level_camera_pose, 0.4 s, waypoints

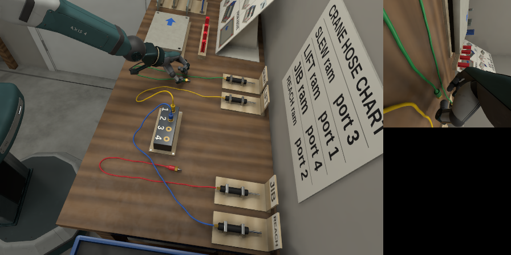R 51 628 648, 68 68 -27, 37 0 93, 14, tips 17 27 106, 17 68 108, 6 44 74. Camera 653, 10 83 56, 99 -11 0
R513657412568568473537500593014t500500500i500500500m500500500

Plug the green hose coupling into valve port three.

R513662412568568473537500593014m500499500
